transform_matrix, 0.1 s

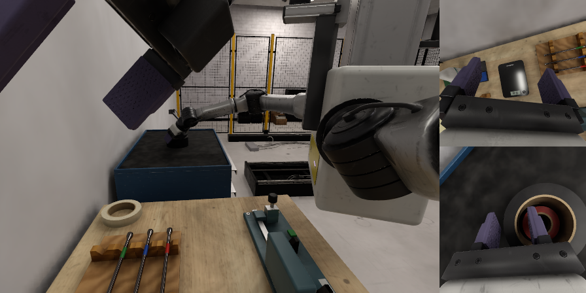R 728 -417 1007, 69 -15 -71, -21 -98 0, 46. L 286 463 1309, 61 34 -72, 10 -93 -36, 94. Base. Camera 155 578 1315, 28 -91 -30, -95 -30 1
right matrix: 0.691 -0.212 0.691 0.728 -0.148 -0.977 -0.151 -0.417 0.708 0.002 -0.706 1.007; gripper: 0.046
left matrix: 0.789 0.095 0.607 0.286 -0.148 -0.929 0.338 0.463 0.597 -0.356 -0.719 1.309; gripper: 0.094
base: 0.000 0.000 0.000

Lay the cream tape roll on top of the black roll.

right matrix: 0.691 -0.211 0.691 0.728 -0.148 -0.977 -0.151 -0.417 0.708 0.002 -0.706 1.018
left matrix: 0.789 0.095 0.607 0.286 -0.148 -0.929 0.338 0.463 0.596 -0.357 -0.719 1.309
